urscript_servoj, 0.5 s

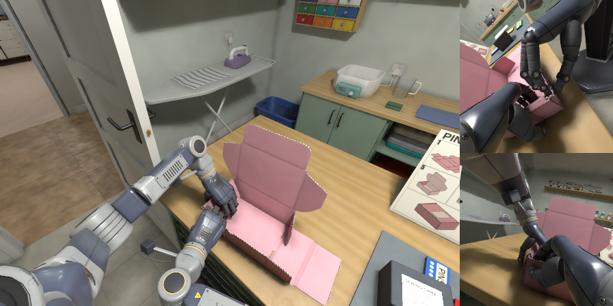R joints -40 30 -46 67 -58 -84 114, 460 183 916, 69 21 -69, 71 -37 60, 6, tips 17 35 123, 20 55 123, 4 58 123, -12 55 121, -27 58 109. L joints 29 56 -59 55 77 -94 -93, 522 166 870, 3 7 -100, 35 93 8, 54, tips 15 -13 124, 21 -82 126, 4 -83 125, -13 -81 122, -28 -82 110. Torso joints 617. Base. Head 14 40. Camera 113 22 1487, 74 18 -65, 24 -97 0
servoj([-0.6951, 0.5291, -0.8038, 1.1683, -1.0084, -1.4697, 1.9970]) # right
rq_move(239) # right
set_thumb([0.017, 0.035, 0.123]) # right
set_index([0.020, 0.055, 0.123]) # right
set_middle([0.004, 0.058, 0.123]) # right
set_ring([-0.012, 0.055, 0.121]) # right
set_little([-0.027, 0.058, 0.109]) # right
servoj([0.5090, 0.9778, -1.0210, 0.9664, 1.3491, -1.6491, -1.6291]) # left
rq_move(112) # left
set_thumb([0.015, -0.013, 0.124]) # left
set_index([0.021, -0.082, 0.126]) # left
set_middle([0.004, -0.083, 0.125]) # left
set_ring([-0.013, -0.081, 0.122]) # left
set_little([-0.028, -0.082, 0.110]) # left
set_torso([0.617])
set_base([0.000, 0.000, 0.0000])
set_head([0.2444, 0.7018])

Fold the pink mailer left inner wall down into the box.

servoj([-0.5723, 0.3740, -0.8321, 1.3576, -1.0981, -1.4474, 1.9322]) # right
rq_move(231) # right
set_index([0.020, 0.059, 0.124]) # right
set_ring([-0.012, 0.056, 0.121]) # right
set_little([-0.027, 0.060, 0.109]) # right
servoj([0.5060, 0.9695, -1.0345, 0.9607, 1.3278, -1.6322, -1.6300]) # left
rq_move(103) # left
set_index([0.021, -0.090, 0.126]) # left
set_middle([0.004, -0.082, 0.126]) # left
set_ring([-0.012, -0.079, 0.121]) # left
set_base([0.000, 0.000, -0.0004])
